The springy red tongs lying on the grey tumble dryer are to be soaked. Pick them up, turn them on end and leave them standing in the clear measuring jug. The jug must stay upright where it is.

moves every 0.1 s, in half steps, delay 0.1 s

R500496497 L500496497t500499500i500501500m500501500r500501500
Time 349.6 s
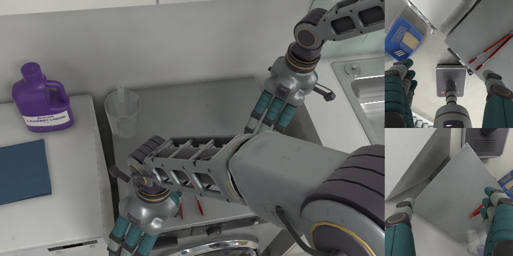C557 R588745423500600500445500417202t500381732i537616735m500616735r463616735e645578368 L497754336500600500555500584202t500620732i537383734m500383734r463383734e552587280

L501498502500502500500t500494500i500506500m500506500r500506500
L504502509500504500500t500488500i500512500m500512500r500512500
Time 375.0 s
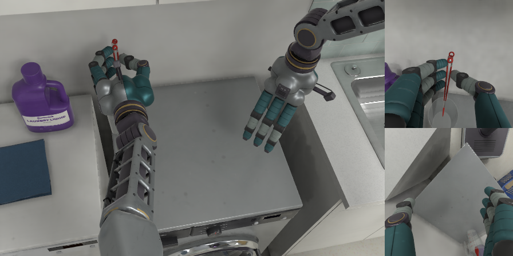C557 R588745423500600500445500417202t500381732i537616735m500616735r463616735e645578368 L464727450476524594596489527009t500518731i537484733m500481734r463477733e498655269

L502528496
L502530496
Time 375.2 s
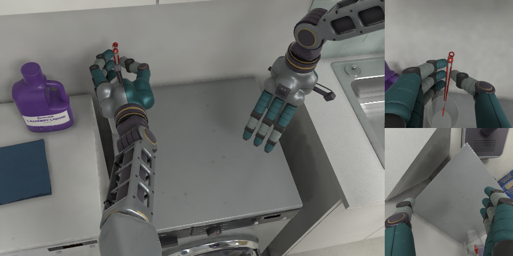C557 R588745423500600500445500417202t500381732i537616735m500616735r463616735e645578368 L465731450476524594596489527009t500518731i537484733m500481734r463477733e498657270

L501530494
L501528494
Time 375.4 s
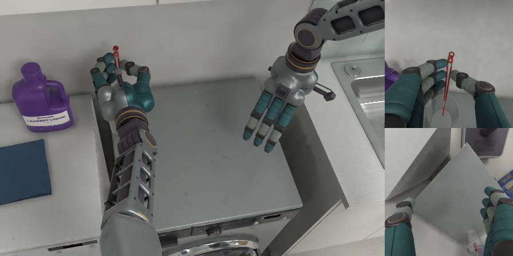C557 R588745423500600500445500417202t500381732i537616735m500616735r463616735e645578368 L465734450476524594596489527009t500518731i537484733m500481734r463477733e498659270

L499526496t500488496m500510496
L500528497
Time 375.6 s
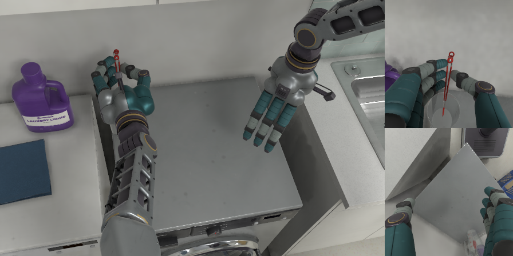C557 R588745423500600500445500417202t500381732i537616735m500616735r463616735e645578368 L465737450476524594596489527009t500518731i537484733m500481734r463477733e497662270

L500526497
L500524497
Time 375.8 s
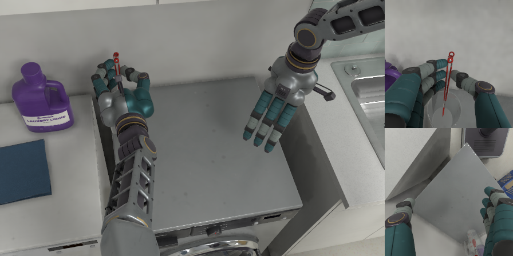C557 R588745423500600500445500417202t500381732i537616735m500616735r463616735e645578368 L464741450476524594596489527009t500518731i537484733m500481734r463477733e497665270

L499522496
L502522496
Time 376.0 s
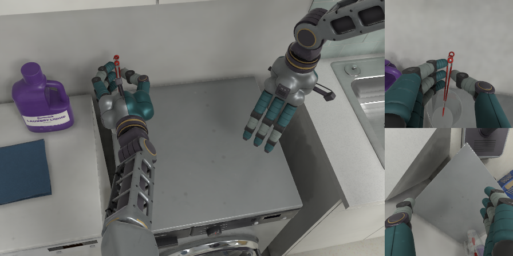C557 R588745423500600500445500417202t500381732i537616735m500616735r463616735e645578368 L464744450476524594596489527009t500518731i537484733m500481734r463477733e497668271

L500518497
L500514497
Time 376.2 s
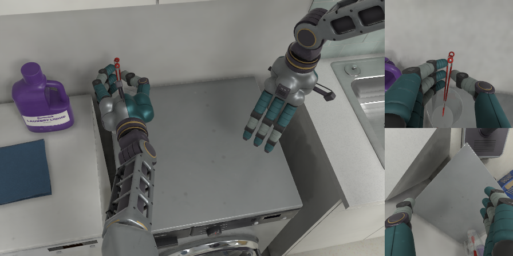C557 R588745423500600500445500417202t500381732i537616735m500616735r463616735e645578368 L464746450476524594596489527009t500518731i537484733m500481734r463477733e497671271

L502512496
L501508494
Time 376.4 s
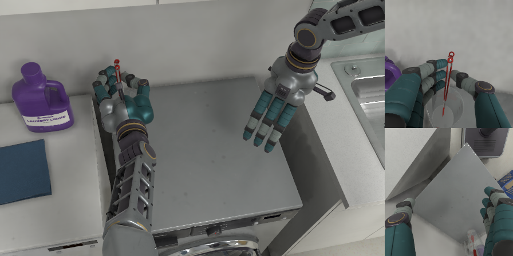C557 R588745423500600500445500417202t500381732i537616735m500616735r463616735e645578368 L464749450476524594596489527009t500518731i537484733m500481734r463477733e497673271

hold
hold
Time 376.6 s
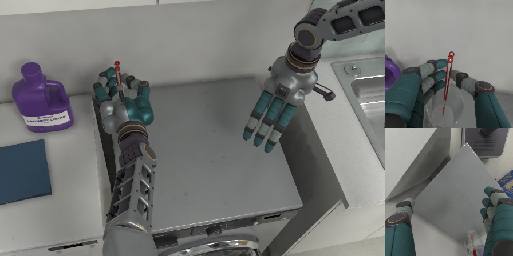C557 R588745423500600500445500417202t500381732i537616735m500616735r463616735e645578368 L464750450476524594596489527009t500518731i537484733m500481734r463477733e497674271

hold
L500500497
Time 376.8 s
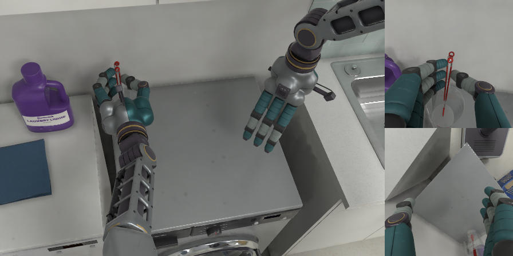C557 R588745423500600500445500417202t500381732i537616735m500616735r463616735e645578368 L464750450476524594596489527009t500518731i537484733m500481734r463477733e497674271

L500502497
L502504496
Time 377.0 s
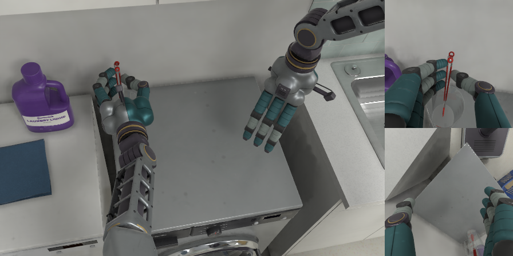C557 R588745423500600500445500417202t500381732i537616735m500616735r463616735e645578368 L464750450476524594596489527009t500518731i537484733m500481734r463477733e497674271

L502506496
hold
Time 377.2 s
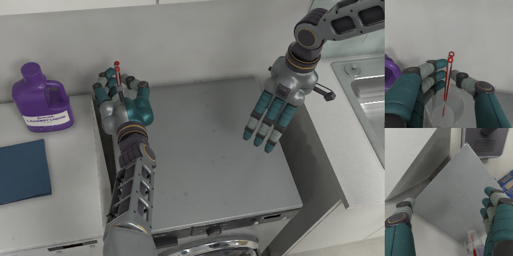C557 R588745423500600500445500417202t500381732i537616735m500616735r463616735e645578368 L464750450476524594596489527009t500518731i537484733m500481734r463477733e497675271

L502506496
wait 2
Lt500493498i500504499m500505498r500502500
Lt500499500i500501500m500501500r500501500
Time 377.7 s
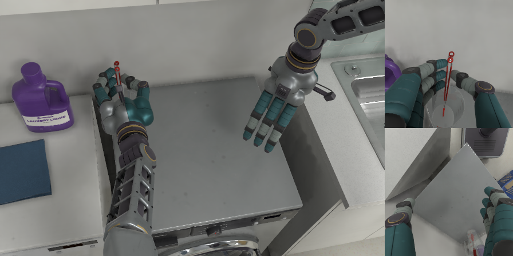C557 R588745423500600500445500417202t500381732i537616735m500616735r463616735e645578368 L464750450476524594596489527009t500518731i537484733m500481734r463477733e497675271

Lt500501500i500499500m500499500r500499500
L502502496t500501500i500498500m500498500r500498500
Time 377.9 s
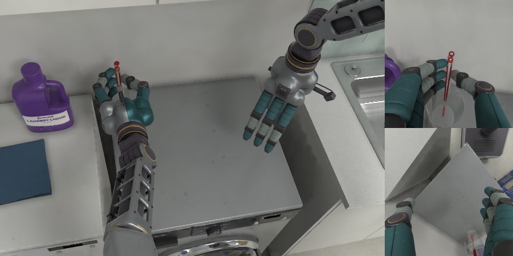C557 R588745423500600500445500417202t500381732i537616735m500616735r463616735e645578368 L464751450476524594596489527010t500519732i537484734m500481734r463477734e497675271

Lt500500498i500499499m500499499r500498499
Lt500499498i500499499m500499499r500498499
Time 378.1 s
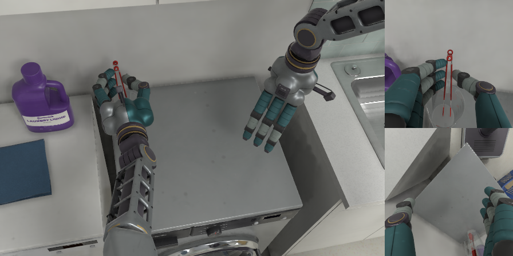C557 R588745423500600500445500417202t500381732i537616735m500616735r463616735e645578368 L464751450476524594596489527018t500524733i537480735m500477735r463474734e497675271

Lt500508498i500492499m500492499r500491500
Lt500515499i500483500m500484500r500483501
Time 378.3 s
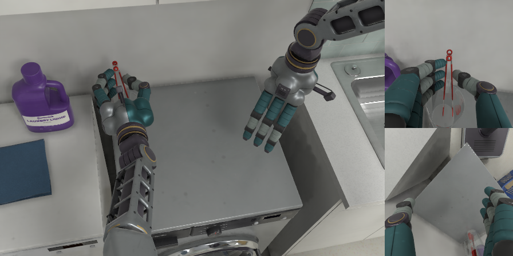C557 R588745423500600500445500417202t500381732i537616735m500616735r463616735e645578368 L464751450476524594596489527020t500525732i537479734m500476734r463473733e497675271

Lt500523499i500478500m500479500r500480501
Lt500522500i500481501m500482501r500482501
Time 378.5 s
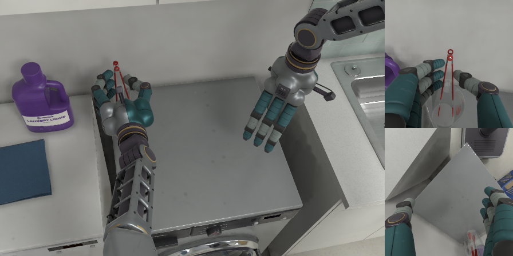C557 R588745423500600500445500417202t500381732i537616735m500616735r463616735e645578368 L464752450476524594596489527032t500530732i537473734m500470734r463465734e497675271

Lt500512500i500489500m500492500r500491500
Lt500504500i500496500r500498500
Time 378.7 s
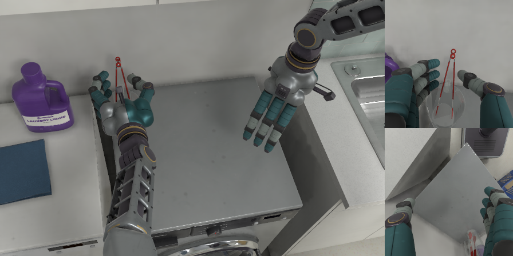C557 R588745423500600500445500417202t500381732i537616735m500616735r463616735e645578368 L464752450476524594596489527059t500544731i537459734m500457734r463453734e497675271

Li500499500m500501500r500503500
Lr500504500
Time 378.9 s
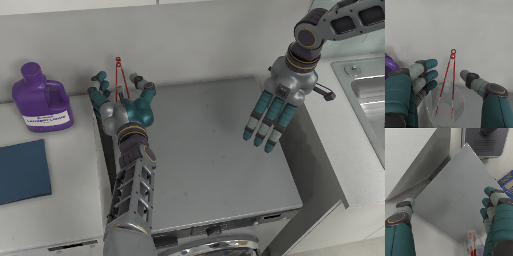C557 R588745423500600500445500417202t500381732i537616735m500616735r463616735e645578368 L464751450476524594596489527066t500549731i537455734m500454734r463450734e497675271

Lr500504500
hold
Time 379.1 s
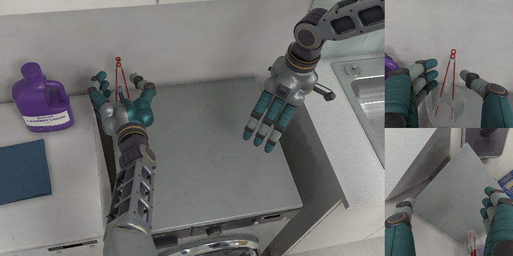C557 R588745423500600500445500417202t500381732i537616735m500616735r463616735e645578368 L464752450476524594596489527065t500549731i537455734m500455734r463452734e497675271

hold
L504492488t500506500i500493500m500493500r500494500
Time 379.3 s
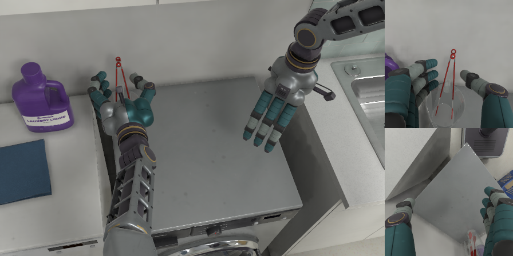C557 R588745423500600500445500417202t500381732i537616735m500616735r463616735e645578368 L464751450476524594596489527065t500549731i537455734m500455734r463454734e497675271

L505490479t500512500i500488500m500487500r500488500
L507486471t500517500i500483500m500482500r500483500
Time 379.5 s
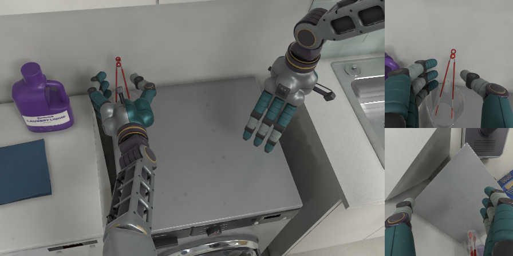C557 R588745423500600500445500417202t500381732i537616735m500616735r463616735e645578368 L464751449476524594596489527070t500551731i537452734m500452734r463452734e497675271

L508484470t500519500i500482500m500481500r500482500
L510480466t500519500i500481500m500482500r500482500
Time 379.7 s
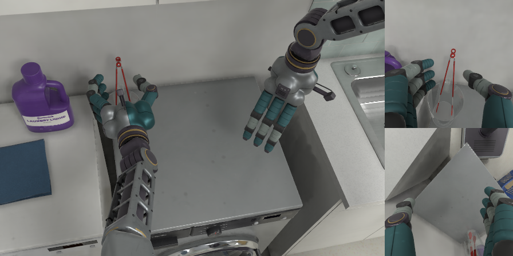C557 R588745423500600500445500417202t500381732i537616735m500616735r463616735e645578368 L465750446476524594596489527091t500561732i537441734m500441734r463441735e496673269

L511482463t500519500i500481500m500482500r500482500
L510478459t500516500i500484500m500485500r500484500
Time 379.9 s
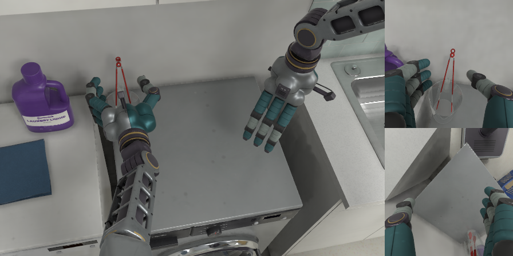C557 R588745423500600500445500417202t500381732i537616735m500616735r463616735e645578368 L466749443476524594595489528114t500572732i537430734m500430734r463430735e495670266

L511480456t500511500r500490500
L513478452
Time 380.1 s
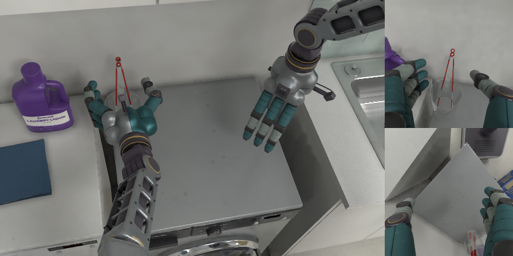C557 R588745423500600500445500417202t500381732i537616735m500616735r463616735e645578368 L467747439475524594595489528133t500581732i537420735m500420734r463420735e494667263

L515480451e491474470
L513478449e492472467
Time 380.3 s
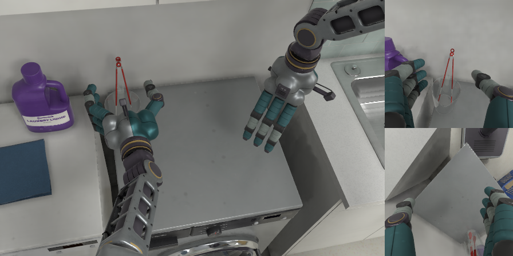C557 R588745423500600500445500417202t500381732i537616735m500616735r463616735e645578368 L468746434475524594595489528138t500584732i537417734m500418734r463418735e493663260

L515476451e490478461
L514476446e489482459
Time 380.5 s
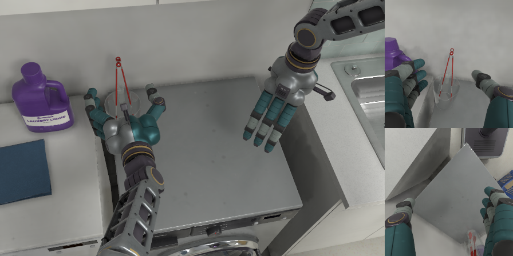C557 R588745423500600500445500417202t500381732i537616735m500616735r463616735e645578368 L470744429475524594595489528139t500585732i537417734m500418734r463418735e492659257

L514474446
L514474446
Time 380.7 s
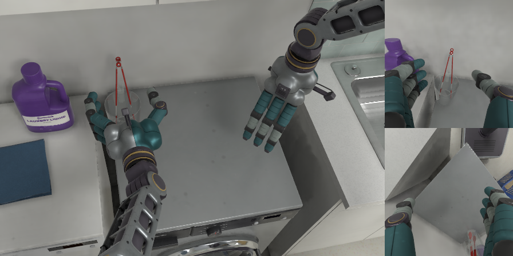C557 R588745423500600500445500417202t500381732i537616735m500616735r463616735e645578368 L471742424475524594595489528139t500585732i537417734m500418734r463418735e491656252

L515476448
L513478449
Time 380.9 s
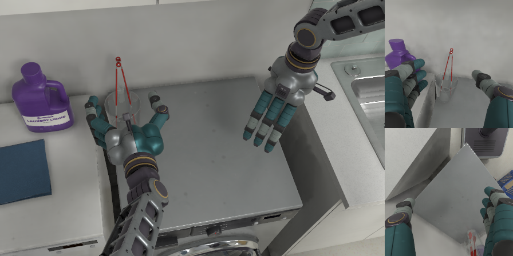C557 R588745423500600500445500417202t500381732i537616735m500616735r463616735e645578368 L472740419475524594595489528139t500585732i537417734m500418734r463418735e490653248

L515478451
L513478452
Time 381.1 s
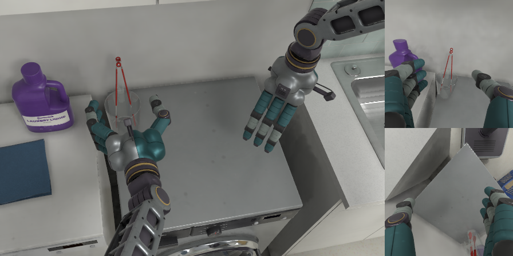C557 R588745423500600500445500417202t500381732i537616735m500616735r463616735e645578368 L473738414476525594595489528139t500585732i537417734m500418734r463418735e490650244

L514480454
L514480456
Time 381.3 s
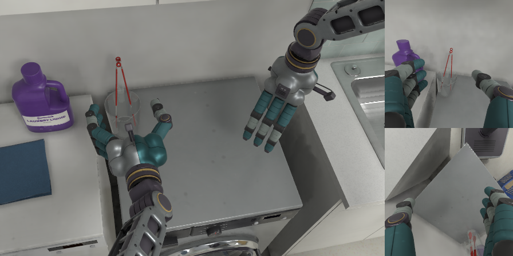C557 R588745423500600500445500417202t500381732i537616735m500616735r463616735e645578368 L474736410475524594595489528139t500585732i537417734m500418734r463418735e490647240

L510480459
L508480463
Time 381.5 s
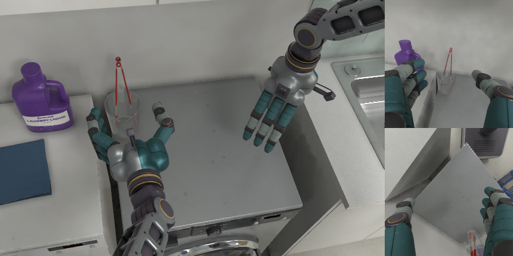C557 R588745423500600500445500417202t500381732i537616735m500616735r463616735e645578368 L476735405475525594595489528139t500585732i537417734m500418734r463418735e489645237

L510484466
L508486470
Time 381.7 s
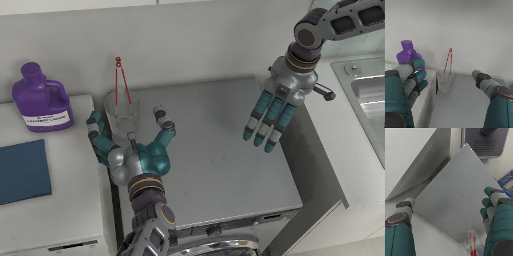C557 R588745423500600500445500417202t500381732i537616735m500616735r463616735e645578368 L477733402476525594595489528139t500585732i537417734m500418734r463418735e490643234

L508488477
L504492485
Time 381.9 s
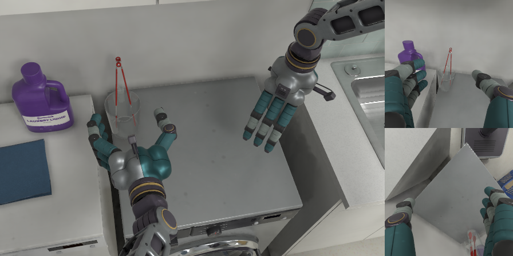C557 R588745423500600500445500417202t500381732i537616735m500616735r463616735e645578368 L477732399476524594595489528139t500585732i537417734m500418734r463418735e490641231

hold
hold
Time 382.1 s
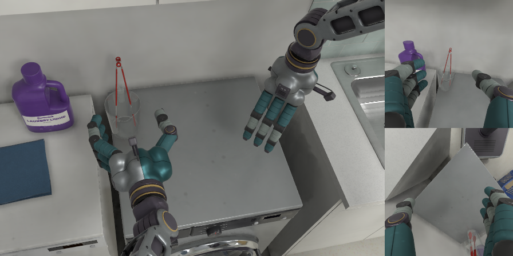C557 R588745423500600500445500417202t500381732i537616735m500616735r463616735e645578368 L478732398476524594596489527139t500585732i537417734m500418734r463418735e490640230

hold
hold
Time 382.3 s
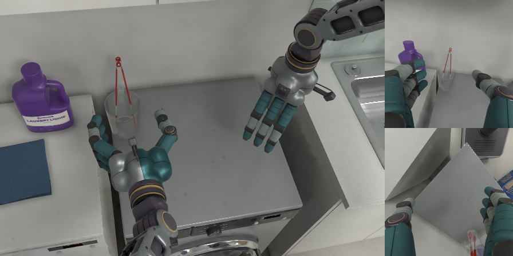C557 R588745423500600500445500417202t500381732i537616735m500616735r463616735e645578368 L478732398476524594596489527139t500585732i537417734m500418734r463418735e489641229

hold
hold
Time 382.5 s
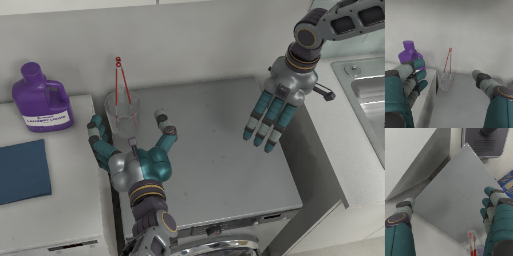C557 R588745423500600500445500417202t500381732i537616735m500616735r463616735e645578368 L478732398476524594596489527139t500585732i537417734m500418734r463418735e489641229

hold
hold
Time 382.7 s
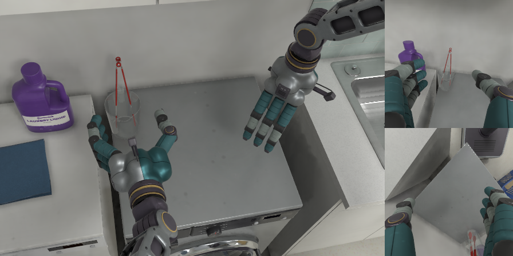C557 R588745423500600500445500417202t500381732i537616735m500616735r463616735e645578368 L478732398476524594596489527139t500585732i537417734m500418734r463418735e489641229

hold
hold
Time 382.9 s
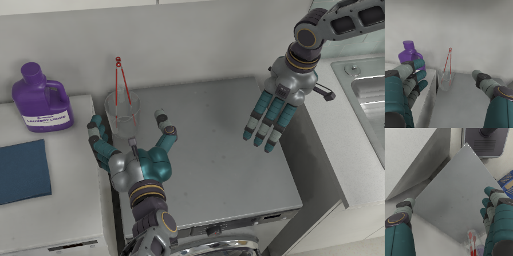C557 R588745423500600500445500417202t500381732i537616735m500616735r463616735e645578368 L478732398476524594596489527139t500585732i537417734m500418734r463418735e489641229

done
